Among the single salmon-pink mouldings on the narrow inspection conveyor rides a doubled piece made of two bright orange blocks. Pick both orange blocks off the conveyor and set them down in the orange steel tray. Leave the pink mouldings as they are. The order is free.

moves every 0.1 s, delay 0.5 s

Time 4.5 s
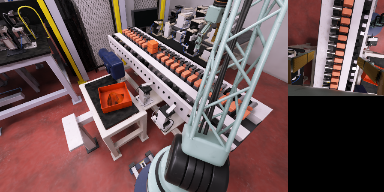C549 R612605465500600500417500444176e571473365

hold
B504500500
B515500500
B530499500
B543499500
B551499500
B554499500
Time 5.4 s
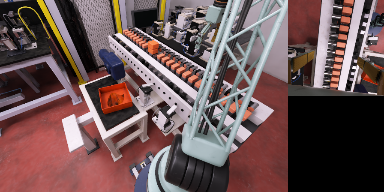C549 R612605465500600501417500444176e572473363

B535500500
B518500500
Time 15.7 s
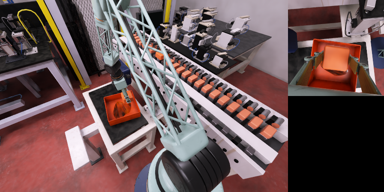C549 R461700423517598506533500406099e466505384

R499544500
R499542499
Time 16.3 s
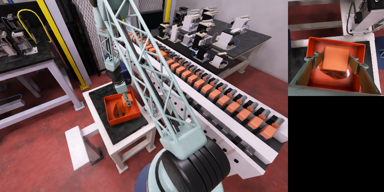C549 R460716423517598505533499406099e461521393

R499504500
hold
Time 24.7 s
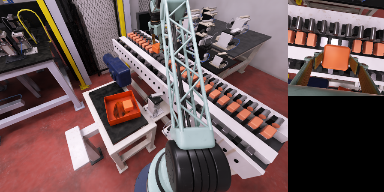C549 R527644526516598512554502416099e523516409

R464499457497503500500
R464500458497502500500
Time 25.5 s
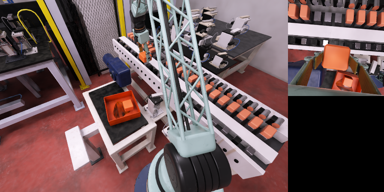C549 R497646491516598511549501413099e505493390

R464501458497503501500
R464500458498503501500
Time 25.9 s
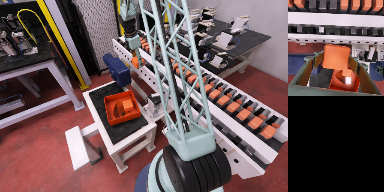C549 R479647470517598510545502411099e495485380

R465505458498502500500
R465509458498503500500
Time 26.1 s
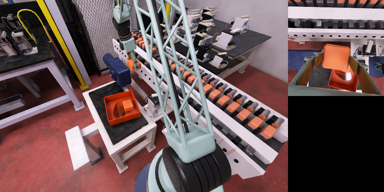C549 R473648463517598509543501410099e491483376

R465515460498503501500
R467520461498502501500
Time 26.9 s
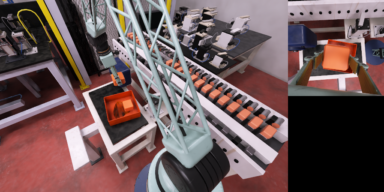C549 R443658427517598507536501407099e469481362

R491552490
R494551493
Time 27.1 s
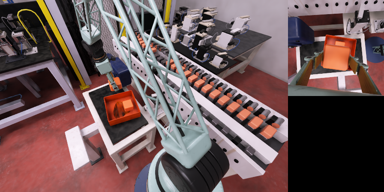C549 R437666421518598507535501406099e462485362

R496542496
R499529499
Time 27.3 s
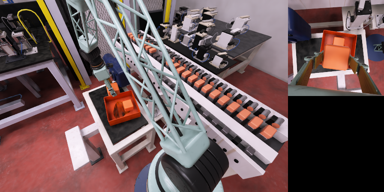C549 R433677416518598507534500406099e455491364

R500513500
hold
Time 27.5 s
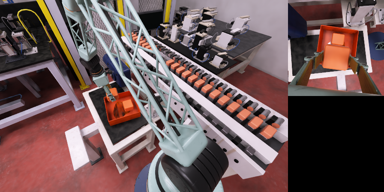C549 R431688413518598506534499406099e450499368

hold
hold
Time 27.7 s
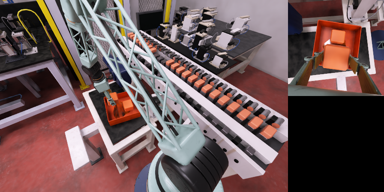C549 R430699412518598506534499406099e446507372

R500508500
R500518500
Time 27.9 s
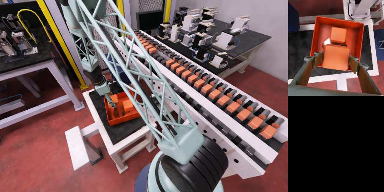C549 R430703412517598506534500406099e444510373

R500531500
R500538499
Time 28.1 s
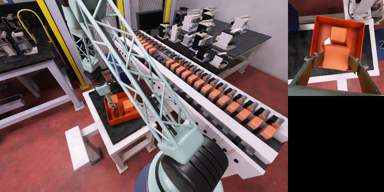C549 R430702412517598506534500406099e445510373

R499542499
R499539499
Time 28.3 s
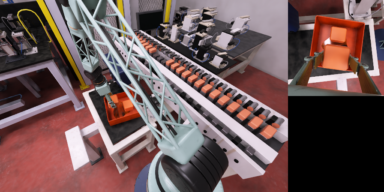C549 R430704412517598506534500406099e444511374

R499529499
R500519499
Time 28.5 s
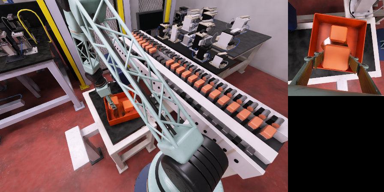C549 R430711412517598505534499406099e442516377

R500511500
R500508500
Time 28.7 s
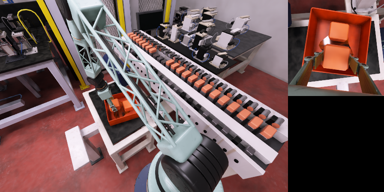C549 R430720412517598505534499406099e439525380

R500504500
hold
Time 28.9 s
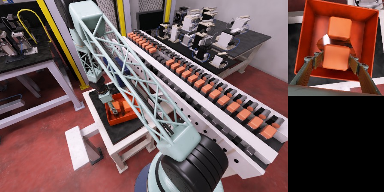C549 R430728412517598505534499406099e437531382

hold
R500502500500500500540
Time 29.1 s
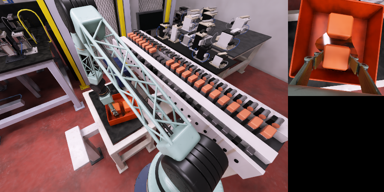C549 R430731412517598506534500406099e436534383

R500499500
R500491500
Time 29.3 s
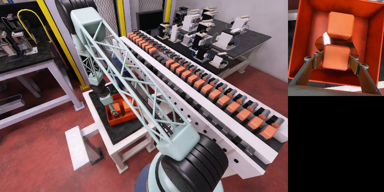C549 R430731412517598506534500406099e436534383

R500480499
R500466499
R500456500
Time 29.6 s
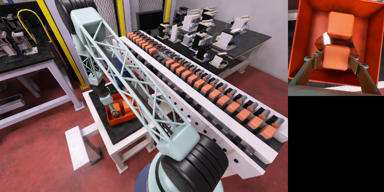C549 R430731412517598506534500406099e436534383

R501451500
R501450500
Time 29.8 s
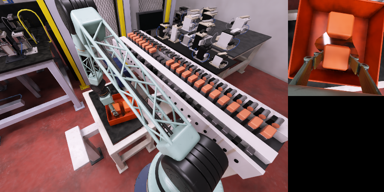C549 R430730412517598506534500406121e436533383

R501451500
R500453500
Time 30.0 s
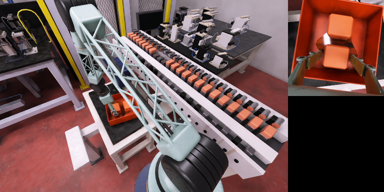C549 R430723412517598506534500406139e438527380

R500462500
R500474500
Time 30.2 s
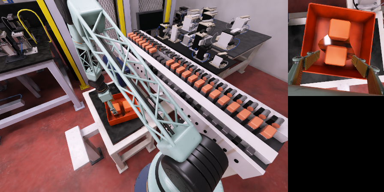C549 R430715412516598507534501406139e441517377

R500488500
hold
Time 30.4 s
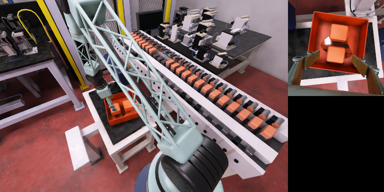C549 R430701412516598507534501406139e445508373

hold
R500500500
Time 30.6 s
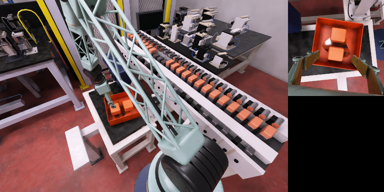C549 R430692412516598507534501406139e448501369

hold
hold
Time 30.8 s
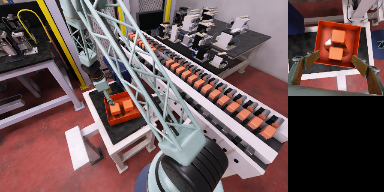C549 R430689412516598507534501406139e449499368

hold
hold
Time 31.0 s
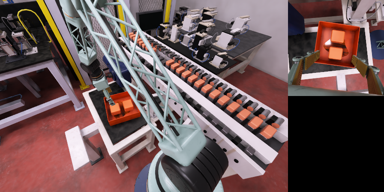C549 R430689412517598506534500406139e449499368

hold
hold
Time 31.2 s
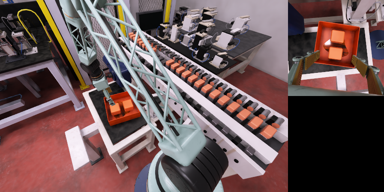C549 R430689412517598506534500406139e449499368

hold
hold
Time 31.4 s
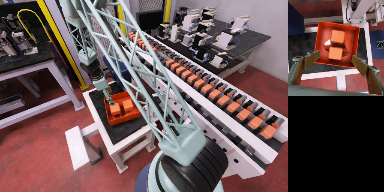C549 R430689412517598506534500406139e449499368

hold
hold
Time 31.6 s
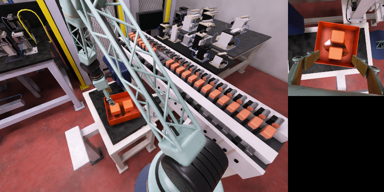C549 R430689412517598506534500406139e449499368

hold
hold
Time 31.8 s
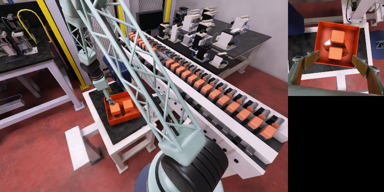C549 R430689412517598506534500406139e449499368

hold
hold
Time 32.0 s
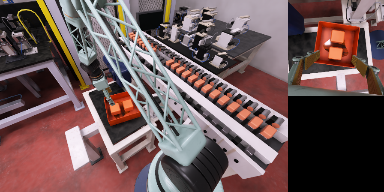C549 R430689412517598506534500406139e449499368

done
